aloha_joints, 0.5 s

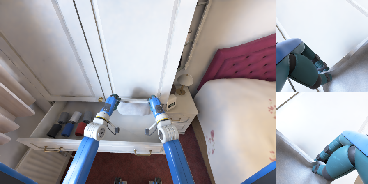R joints -12 -2 -18 116 1 -11 -6, 555 -68 1010, 82 19 -53, 52 12 85, 0, tips 16 34 124, 22 46 124, 4 44 125. L joints -9 9 -14 116 19 -11 -12, 562 116 1010, 81 -24 -53, -51 15 -85, 0, tips 15 -33 124, 20 -47 124, 5 -45 124. Torso joints 707. Base. Head 0 45. Camera 133 1 1500, 71 0 -71, 0 -100 0
[-0.158, 0.151, -0.240, 2.030, 0.333, -0.193, -0.209, 0.00, 0.015, -0.033, 0.124, 0.020, -0.047, 0.124, 0.005, -0.045, 0.124, -0.201, -0.043, -0.307, 2.021, 0.016, -0.193, -0.108, 0.00, 0.016, 0.034, 0.124, 0.022, 0.046, 0.124, 0.004, 0.044, 0.125, 0.707, 0.000, 0.000, 0.000, 0.001, 0.786]

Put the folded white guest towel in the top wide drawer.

[0.015, 0.154, -0.223, 1.720, 0.353, -0.247, -0.195, 0.00, 0.019, -0.063, 0.111, 0.018, -0.026, 0.113, 0.005, -0.037, 0.119, -0.015, -0.025, -0.251, 1.720, -0.085, -0.266, 0.055, 0.00, 0.019, 0.062, 0.112, 0.019, 0.028, 0.115, 0.005, 0.036, 0.119, 0.707, 0.000, 0.000, 0.000, 0.002, 0.786]
